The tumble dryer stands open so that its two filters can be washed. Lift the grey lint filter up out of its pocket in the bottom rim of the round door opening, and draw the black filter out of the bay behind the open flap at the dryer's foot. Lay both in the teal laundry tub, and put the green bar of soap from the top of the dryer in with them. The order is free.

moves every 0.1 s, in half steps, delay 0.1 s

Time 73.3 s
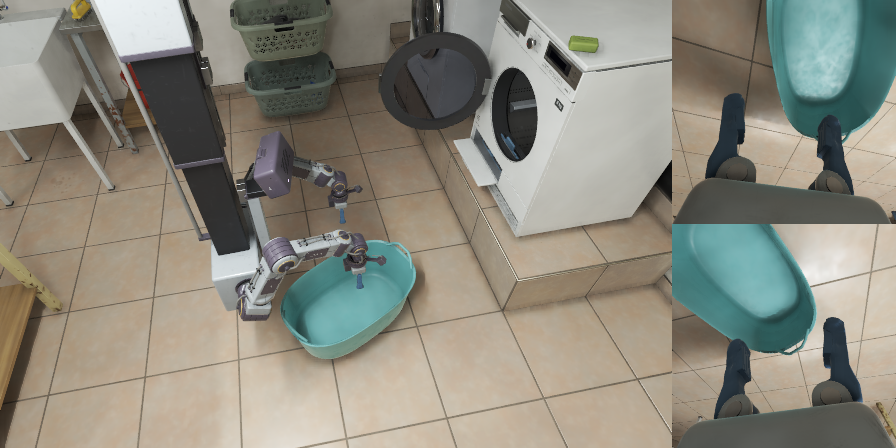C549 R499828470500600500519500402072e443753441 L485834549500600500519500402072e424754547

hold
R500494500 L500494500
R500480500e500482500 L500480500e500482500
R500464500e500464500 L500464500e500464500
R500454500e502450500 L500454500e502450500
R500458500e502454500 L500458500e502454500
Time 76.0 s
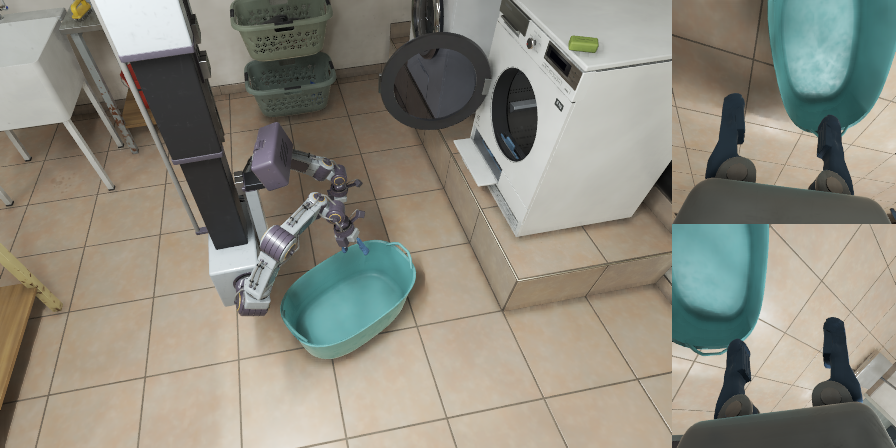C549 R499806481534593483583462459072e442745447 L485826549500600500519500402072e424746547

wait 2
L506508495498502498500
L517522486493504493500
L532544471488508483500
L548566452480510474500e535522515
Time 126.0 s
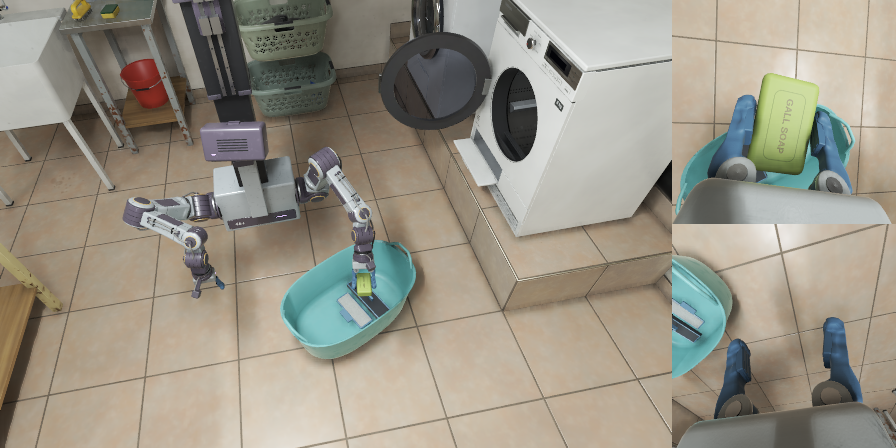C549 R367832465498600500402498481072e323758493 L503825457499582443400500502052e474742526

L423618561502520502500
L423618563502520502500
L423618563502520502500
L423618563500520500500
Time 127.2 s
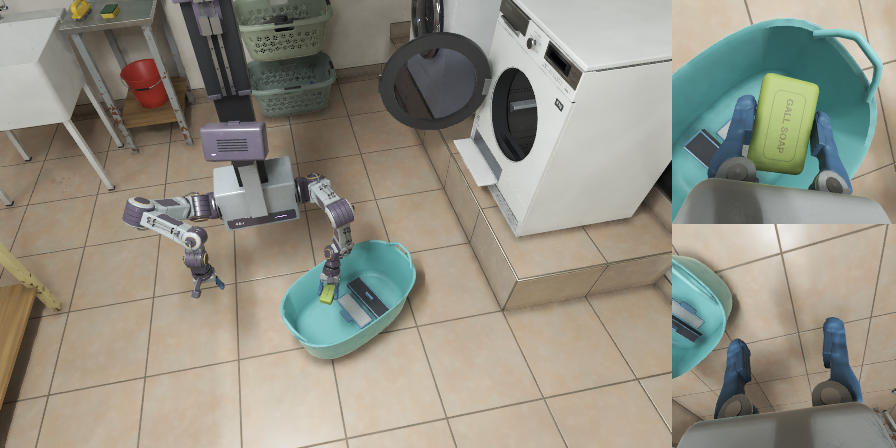C549 R367832465498600500402498481072e323758493 L467885484481583448406500535052e487784497

L473642510500502500500
L480646502
L484648495
L485650493
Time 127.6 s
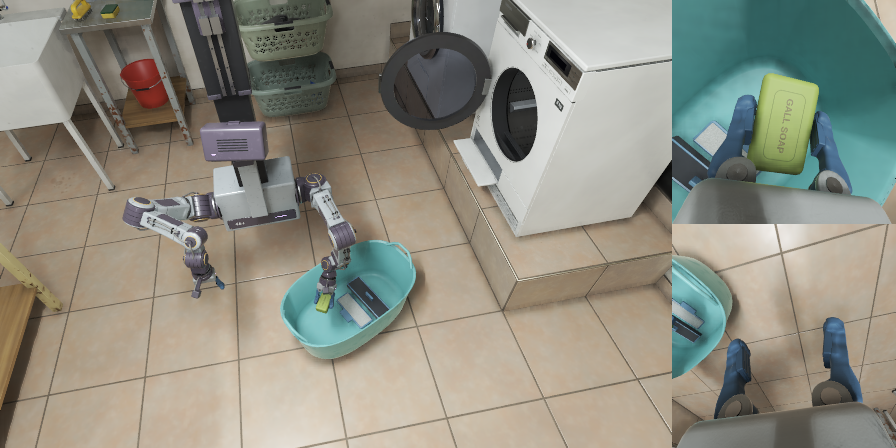C549 R367832465498600500402498481072e323758493 L463908485480583448407500536052e485808495

L487650493
L487650493
L487648493
L487640491
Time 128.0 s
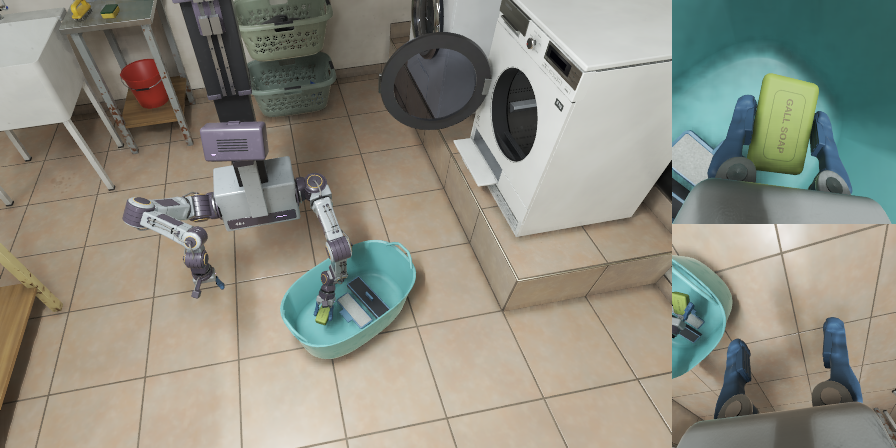C549 R367832465498600500402498481072e323758493 L461929484479583448407500537052e482824498

L487630491
L491612493
L495592494
L500568498
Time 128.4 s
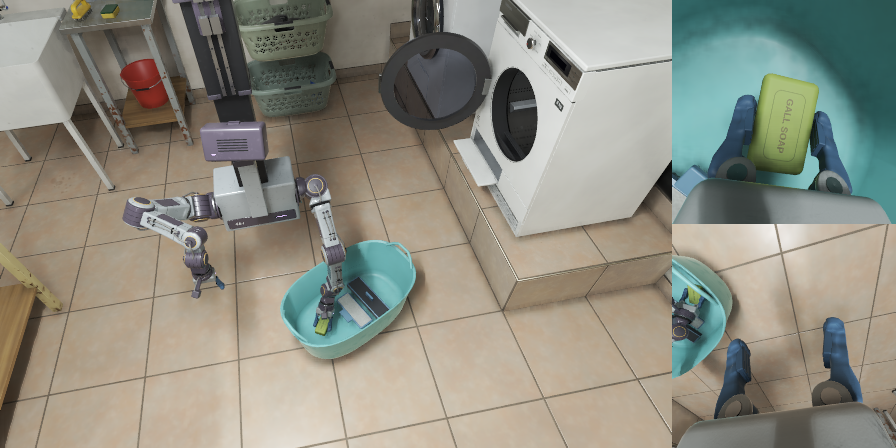C549 R367832465498600500402498481072e323758493 L459952483479583448407500537052e475848513

L502548498
L502528498
hold
hold
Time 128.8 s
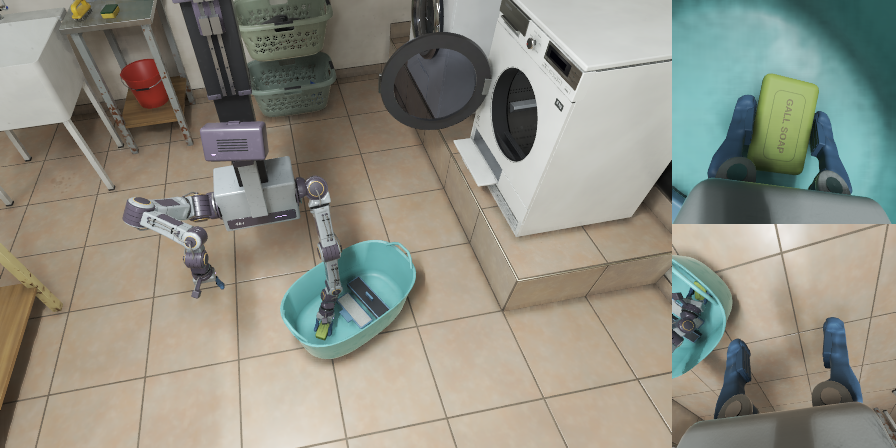C549 R367832465498600500402498481072e323758493 L459960483480583448407500536052e472854521

R500500500
hold
hold
L500500500
hold
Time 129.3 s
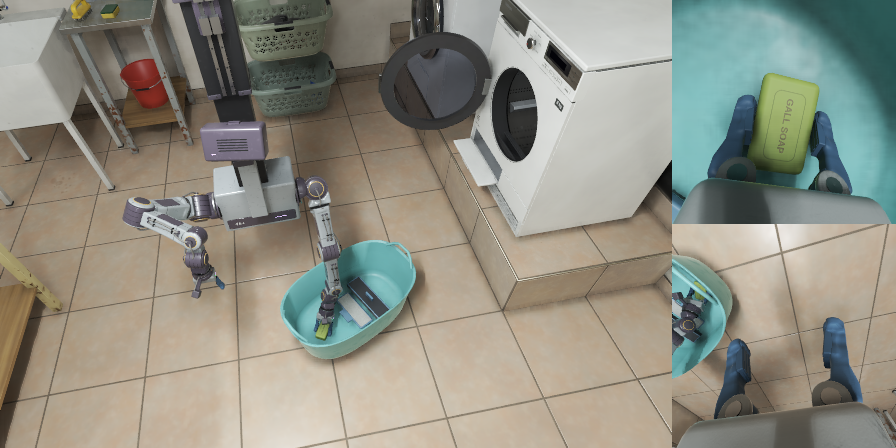C549 R367832465498600500402498481072e323758493 L459960483480583448407500536052e472854521

hold
hold
L500500502
hold
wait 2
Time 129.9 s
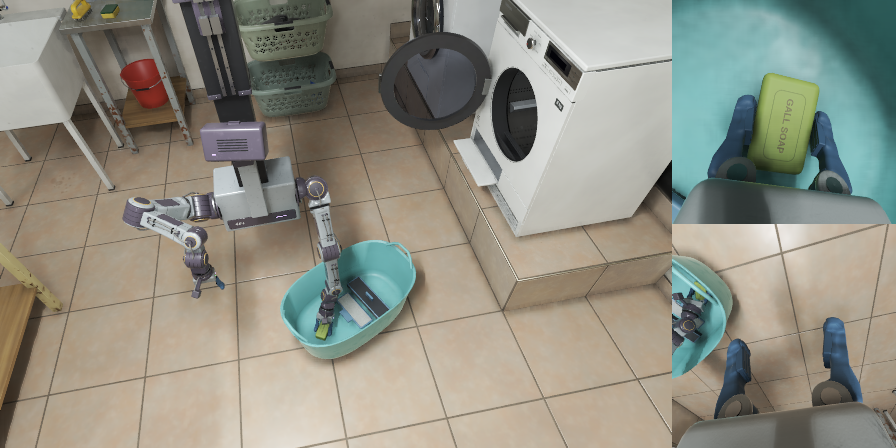C549 R367832465498600500402498481072e323758493 L459960483480583448407500536052e472854521

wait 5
L500500500500500500520
hold
hold
hold
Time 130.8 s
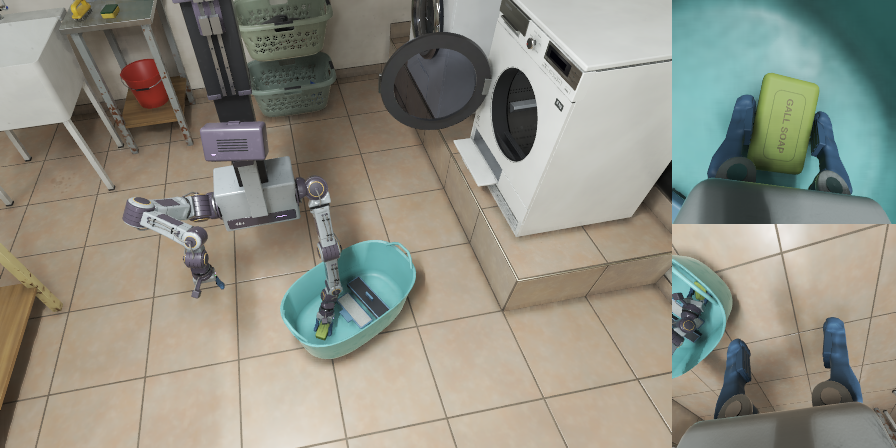C549 R367832465498600500402498481072e323758493 L459960483480583448407500536056e472854521

hold
hold
L500492498
L499474492
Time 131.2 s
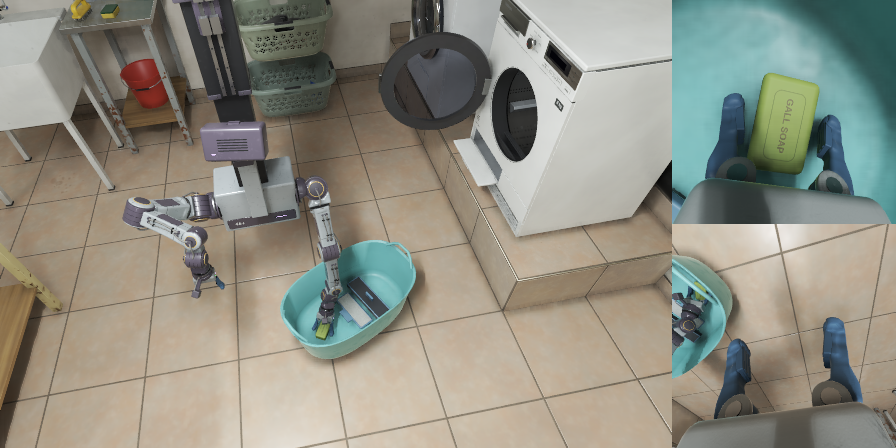C549 R367832465498600500402498481072e323758493 L459960483480583448407500536072e472854521

L503444490500498500500
L514408497
L527382510504500498500
L543370528513504493500
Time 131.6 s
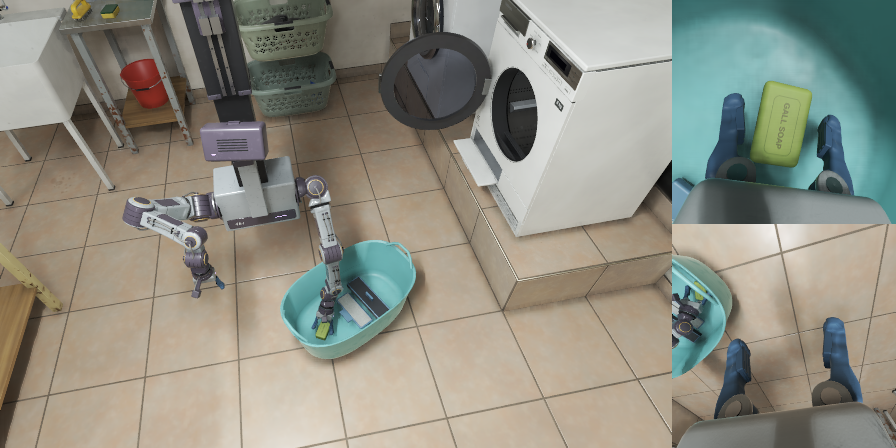C549 R367832465498600500402498481072e323758493 L459953482480583448407500536072e475847512

L554368541525506490500
L565372551533508485500
L571374556537508483500
L575376560537508483500
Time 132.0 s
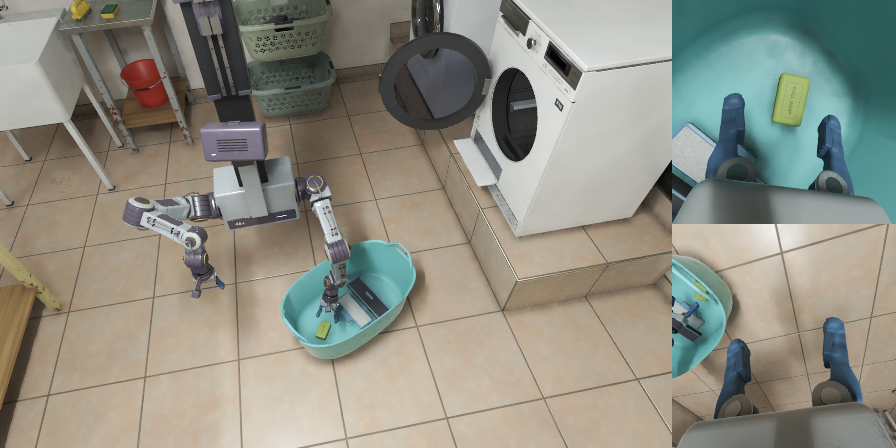C549 R367832465498600500402498481072e323758493 L468930489484590459408501539072e483819496

L578378563537508483500
L580378563537508483500
L580378563539508483500
L580378563539508483500
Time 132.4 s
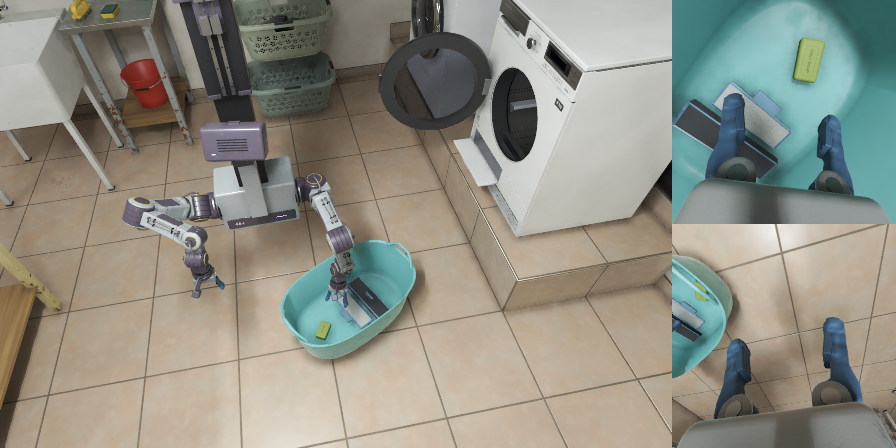C549 R367832465498600500402498481072e323758493 L478914497490596475410502543072e485802494

L580378563539508483500
L580378563539508483500
L580378563538508481500
L582376563538508481500
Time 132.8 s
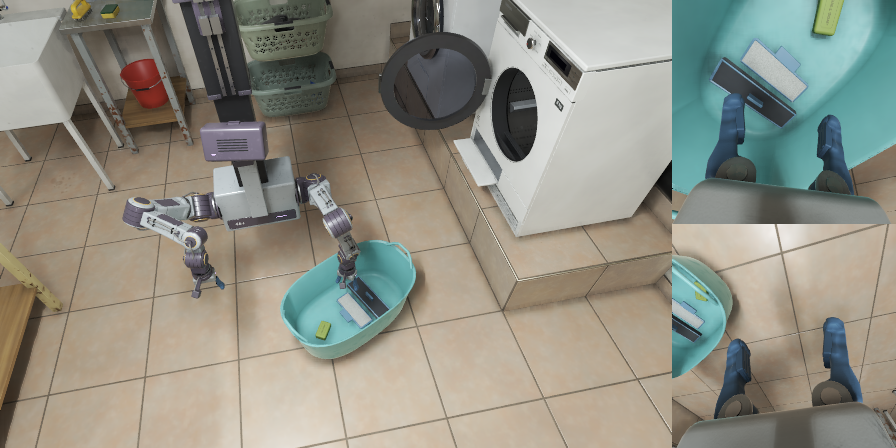C549 R367832465498600500402498481072e323758493 L490894507499600495412501547072e483781496

L571390558535506483500
L550424540525504490500
L526460522
hold
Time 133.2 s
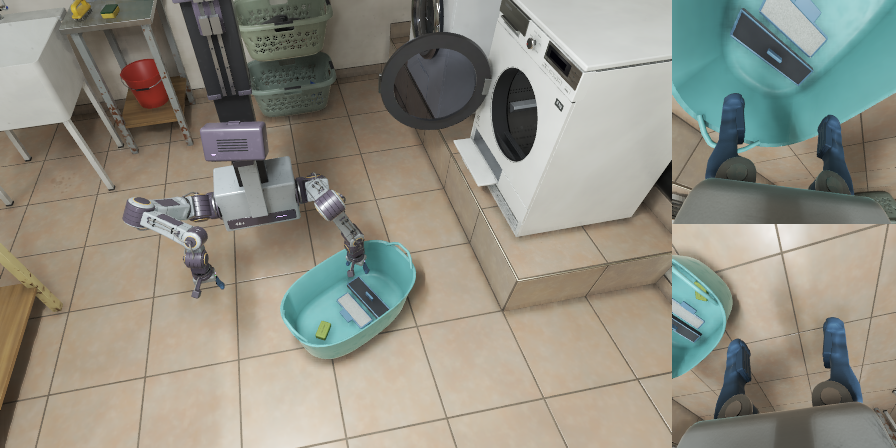C549 R367832465498600500402498481072e323758493 L502876516508599513414500551072e477764502

hold
hold
hold
hold
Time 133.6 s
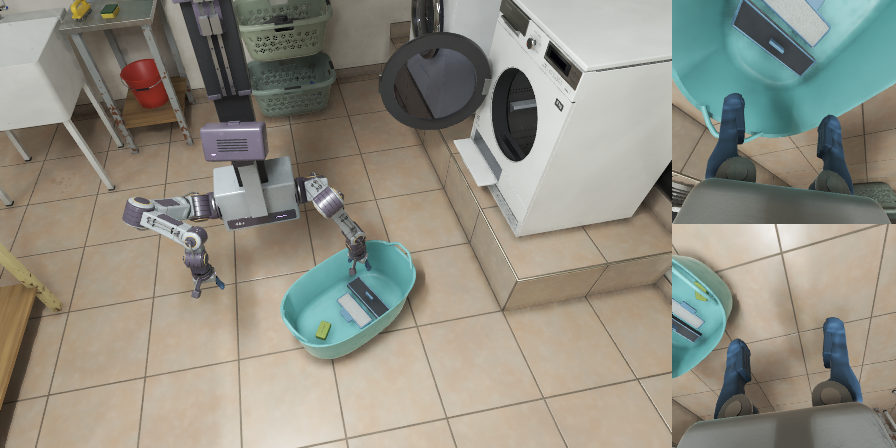C549 R367832465498600500402498481072e323758493 L503875516508598515414500551072e477764502

hold
hold
hold
hold
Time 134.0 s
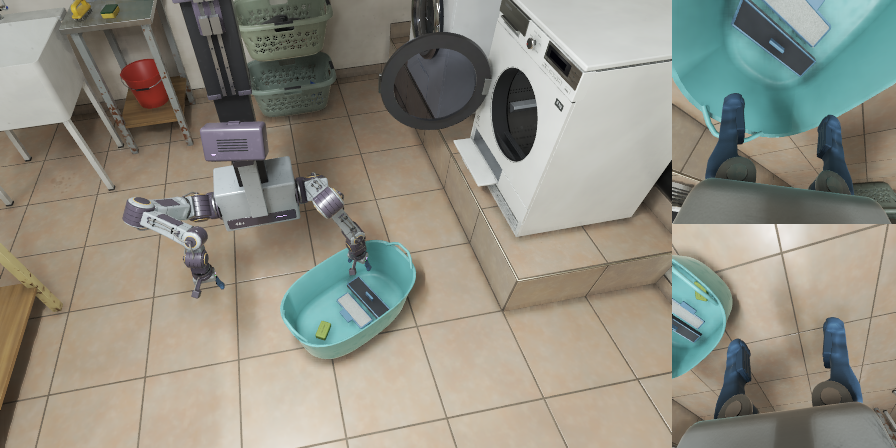C549 R367832465498600500402498481072e323758493 L503875516509598515414500551072e477764502

hold
hold
hold
hold
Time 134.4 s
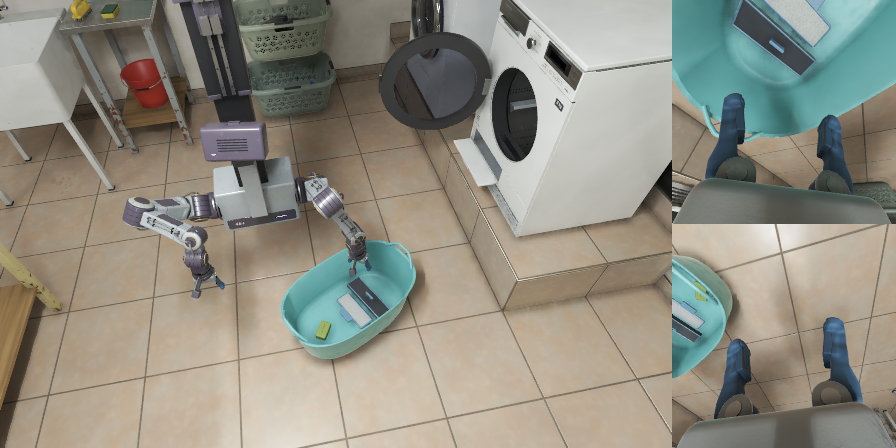C549 R367832465498600500402498481072e323758493 L503875516509598515414500551072e477764502

done
